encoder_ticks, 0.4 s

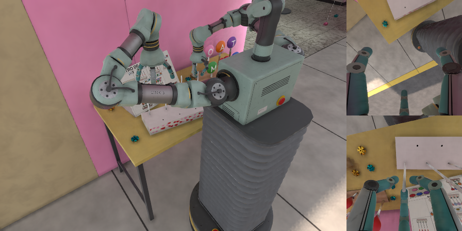R joints 104 20 -110 100 127 -89 50, 481 -63 245, 0 -2 -100, 61 79 -2, 28, tips 0 -22 147, 19 11 147, -19 11 147. L joints 143 74 -95 133 -105 147 -82, 243 340 469, 0 0 -100, 0 -100 0, 142, tips 0 82 147, 71 -41 147, -71 -41 147. Torso joints 418. Base. Camera -475 684 988, 65 -38 -66, -54 -84 -4
3231,2270,799,3185,3489,1038,2619,28,0,-22,147,19,11,147,-19,11,147,3670,2891,971,3559,851,3715,1116,142,0,82,147,71,-41,147,-71,-41,147,418,0,0,2048

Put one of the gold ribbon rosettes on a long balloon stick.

3325,2289,783,3178,3593,1014,2706,29,0,-22,147,19,11,147,-19,11,147,3669,2891,971,3559,852,3714,1117,142,0,82,147,71,-41,147,-71,-41,147,418,0,0,2048
